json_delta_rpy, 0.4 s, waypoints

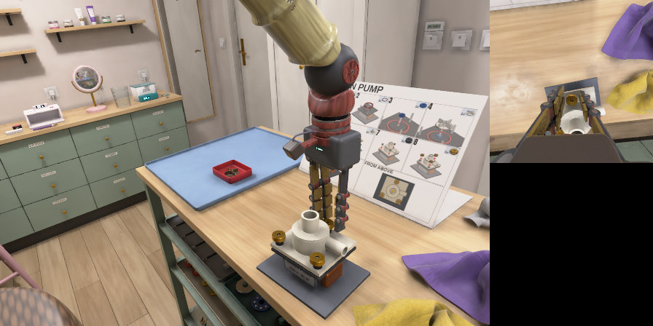R 631 -70 100, 1 0 -100, -14 -99 0, 32. Camera 209 -385 466, 54 73 -42, 77 -63 -11

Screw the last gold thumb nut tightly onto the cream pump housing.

{"arm": {"position": {"x": -0.6, "y": 4.8, "z": 0.3}, "rotation": {"roll": -0.1, "pitch": 0.1, "yaw": 27.4}, "grip": 0.14}}
